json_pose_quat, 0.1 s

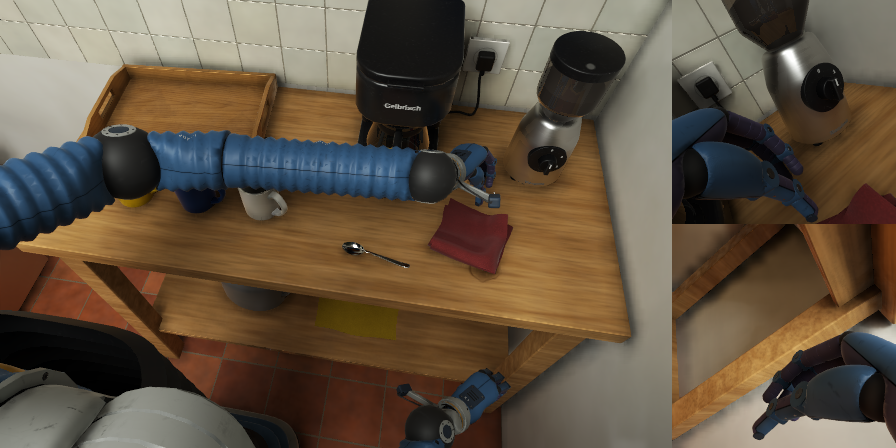R 320 -635 615, 21 -37 -91, 70 -59 40, 15, tips 15 27 144, 23 56 142, 6 56 142, -11 57 138. L 635 -564 914, 13 -40 -91, -94 24 -24, 25, tips 15 -21 145, 23 -61 142, 6 -62 142, -11 -63 138. Camera 29 -385 1667, 53 11 -84, 17 -99 -2
{"right": {"position": [0.320, -0.635, 0.615], "rotation": [0.215, 0.892, 0.396, 0.020], "gripper": 0.015, "thumb": [0.015, 0.027, 0.144], "index": [0.023, 0.056, 0.142], "middle": [0.006, 0.056, 0.142], "ring": [-0.011, 0.057, 0.138]}, "left": {"position": [0.635, -0.564, 0.914], "rotation": [0.069, 0.581, -0.785, 0.203], "gripper": 0.025, "thumb": [0.015, -0.021, 0.145], "index": [0.023, -0.061, 0.142], "middle": [0.006, -0.062, 0.142], "ring": [-0.011, -0.063, 0.138]}}

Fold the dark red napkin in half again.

{"right": {"thumb": [0.015, 0.026, 0.144], "index": [0.023, 0.057, 0.142]}, "left": {"position": [0.630, -0.560, 0.915], "rotation": [0.068, 0.578, -0.789, 0.198], "gripper": 0.028, "thumb": [0.015, -0.019, 0.145], "index": [0.023, -0.064, 0.142], "middle": [0.006, -0.064, 0.142], "ring": [-0.011, -0.065, 0.138]}}
